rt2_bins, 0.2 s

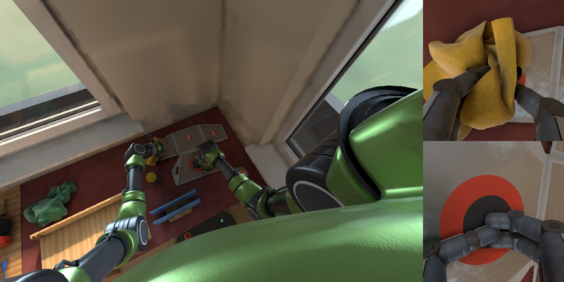R 455 -96 3, 47 21 -85, 86 11 50, 0, tips 0 -2 126, 12 1 129, -12 2 127. L 599 85 45, 44 -1 -90, -1 -100 0, 3, tips 0 15 145, 12 -5 147, -12 -5 147. Base. Camera 89 -23 968, 43 -18 -89, -38 -92 0

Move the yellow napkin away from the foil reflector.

0 128 128 128 128 128 128 255 128 128 128 128 128 128 128 128 128 128 141 143 128 128 128 255 128 128 128 128 128 128 128 128 128 128 128 128
